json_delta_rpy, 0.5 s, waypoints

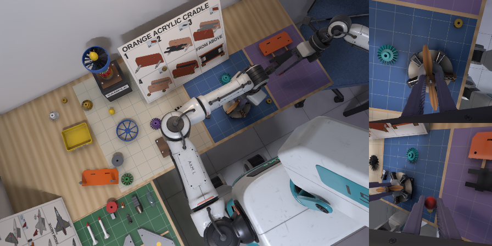R 419 -273 126, -1 50 -87, 1 -87 -50, 25. L 393 -79 87, 0 0 -100, -95 -32 0, 21. Base. Camera 228 259 1124, 17 -9 -98, -45 -89 0

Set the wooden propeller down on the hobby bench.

{"right": {"grip": 0.00}, "left": {"position": {"x": -1.1, "y": 2.1, "z": 31.5}, "rotation": {"roll": -0.1, "pitch": 0.0, "yaw": 0.0}, "grip": 0.00}, "base": {"forward": -0.2, "left": 0.0, "turn_left": 0.0}}
